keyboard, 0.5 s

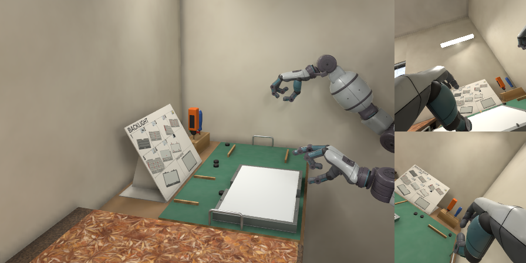R 380 326 1640, -36 93 8, -90 -37 21, 6, tips 24 39 133, 26 77 136, 9 54 93. L 363 460 1140, -72 46 53, 49 87 -9, 60, tips 21 -5 153, 22 -117 155, 8 -54 93. Base. Camera 599, 0 28 96, 100 1 0

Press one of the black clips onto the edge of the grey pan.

L> a18 r16 s2 i7 e18 l2 x29 thumb 2 -16 -20 index 1 17 -14
